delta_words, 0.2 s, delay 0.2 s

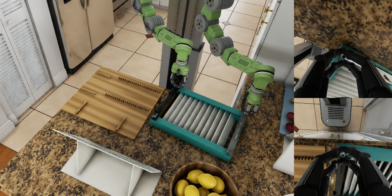R 210 973 1058, 0 100 1, 93 0 -37, 0, tips 18 -4 145, 18 5 146, -18 5 146, -18 -4 146. L 554 971 856, 0 100 0, -2 0 -100, 0, tips 19 3 146, 18 -6 146, -18 -4 146, -18 5 146. Base. Camera 1053, 2 72 69, 100 -3 0

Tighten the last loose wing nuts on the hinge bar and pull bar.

R up 11 away 1 ccw 20t500531478i500456463m500456462r500543463 L right 1 up 9 away 2 ccw 21 open 1t500469477i500543464m500542463r500456462 B500500500
